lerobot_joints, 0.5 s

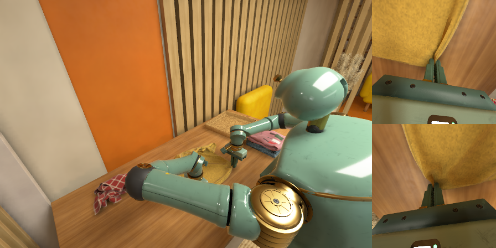R joints 73 40 -79 116 -149 109 -52, 434 -146 777, 0 4 -100, 100 0 0, 4. L joints 107 34 -121 114 -118 71 -28, 439 138 776, 0 -4 -100, -100 0 0, 4. Torso joints 230. Base. Camera 37 504 1477, 67 -55 -50, -66 -75 -6
{"right_j1.pos": 72.9, "right_j2.pos": 40.3, "right_j3.pos": -79.2, "right_j4.pos": 116.0, "right_j5.pos": -148.5, "right_j6.pos": 108.8, "right_j7.pos": -52.0, "right_grip.pos": 3, "left_j1.pos": 107.4, "left_j2.pos": 33.6, "left_j3.pos": -120.7, "left_j4.pos": 114.3, "left_j5.pos": -118.2, "left_j6.pos": 71.4, "left_j7.pos": -28.4, "left_grip.pos": 4, "t1.pos": 229.9, "forward.pos": 0.0, "left.pos": 0.0, "turn_left.pos": 0.0}

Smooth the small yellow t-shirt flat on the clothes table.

{"right_j1.pos": 74.8, "right_j2.pos": 42.1, "right_j3.pos": -76.0, "right_j4.pos": 117.9, "right_j5.pos": -145.1, "right_j6.pos": 109.1, "right_j7.pos": -53.0, "right_grip.pos": 2, "left_j1.pos": 111.6, "left_j2.pos": 36.4, "left_j3.pos": -119.8, "left_j4.pos": 117.0, "left_j5.pos": -114.9, "left_j6.pos": 70.9, "left_j7.pos": -29.9, "left_grip.pos": 1, "t1.pos": 230.9, "forward.pos": 0.0, "left.pos": -0.1, "turn_left.pos": 0.0}
